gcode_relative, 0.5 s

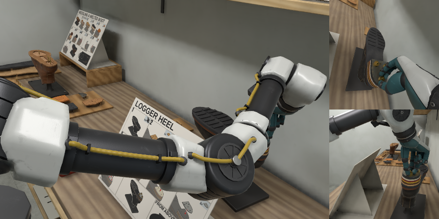R 472 -636 237, -1 0 -100, 98 18 -1, 10, tips 15 34 124, 24 59 126, 6 59 125, -10 40 63, -21 39 57. Base. Camera -270 -427 658, 89 9 -44, 12 -99 4

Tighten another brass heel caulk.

G91 G1 X-0.2 Y2.2 Z-0.1 A-0.3 B0.1 C-42.7 S0.0
M100 (thumb) 0.1 5.7 -2.8
M100 (index) -1.3 -3.0 -2.8
M100 (middle) -0.5 -3.9 -1.6
M100 (ring) 0.1 1.0 -4.3
M100 (little) -0.5 0.8 -2.9
